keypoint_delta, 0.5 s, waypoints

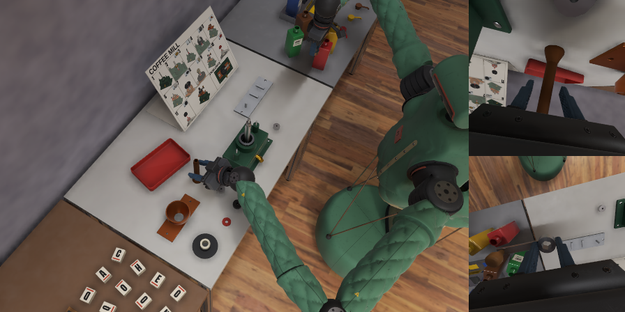R 358 1142 1159, 0 100 0, -51 0 -86, 34. L -78 1305 712, -74 50 44, -51 0 -86, 52. Camera 1384, 4 86 51, 100 -4 0

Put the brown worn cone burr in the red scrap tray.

R500500500483499471516499528 L500501500520499534480500467
